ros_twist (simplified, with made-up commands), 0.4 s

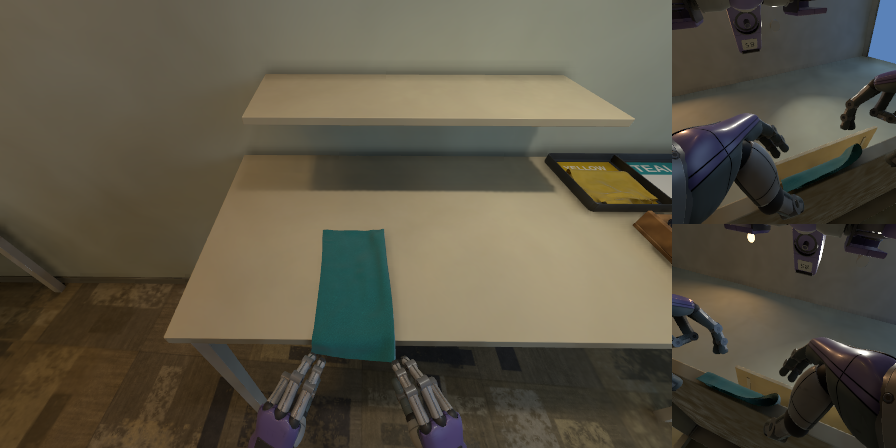R 312 -105 790, 92 38 -9, 8 4 100, 61, tips 15 9 124, 24 85 125, 6 85 125, -10 40 66. L 316 36 791, 89 -44 -9, -8 4 -100, 62, tips 15 -8 124, 24 -85 126, 6 -85 125, -10 -40 66. Base. Head 0 46. Camera 174 0 1294, 70 0 -72, 0 -100 0

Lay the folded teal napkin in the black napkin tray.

right_twist: {linear: {x: 0.039, y: 0.020, z: 0.005}, angular: {x: 0.00, y: 0.00, z: 0.00}}
right_gripper: {position: 0.061}
right_thumb: {thumb_x: 0.000, thumb_y: 0.000, thumb_z: 0.000}
right_index: {index_x: 0.000, index_y: -0.003, index_z: 0.000}
right_middle: {middle_x: 0.000, middle_y: 0.000, middle_z: 0.000}
right_ring: {ring_x: 0.000, ring_y: 0.000, ring_z: 0.000}
left_twist: {linear: {x: 0.000, y: 0.000, z: 0.000}, angular: {x: 0.00, y: 0.00, z: 0.00}}
left_gripper: {position: 0.063}
left_thumb: {thumb_x: 0.000, thumb_y: 0.000, thumb_z: 0.000}
left_index: {index_x: 0.000, index_y: 0.000, index_z: 0.000}
left_middle: {middle_x: 0.000, middle_y: 0.000, middle_z: 0.000}
left_ring: {ring_x: 0.000, ring_y: 0.000, ring_z: 0.000}
cmd_vel: {linear: {x: 0.000, y: 0.000}, angular: {z: 0.000}}
head: {pan: 0.00, tilt: 0.00}
